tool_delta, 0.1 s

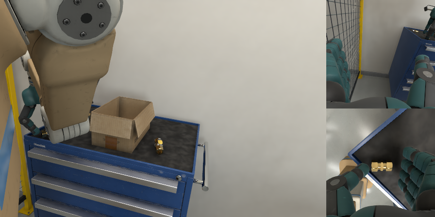R -432 375 723, 3 100 9, 77 -7 64, 73, tips 0 -40 180, 43 58 184, 14 58 184, -14 58 184, -43 58 184. L -883 386 400, 22 7 97, 96 -18 -21, 156, tips 0 97 180, 43 -93 183, 14 -93 183, -14 -93 183, -43 -93 183. Camera 1381, 3 32 95, 99 -11 0

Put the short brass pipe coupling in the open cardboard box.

R499507504500498501501t500500500i500499500m500499500r500499500l500499500 L500500500500500500500
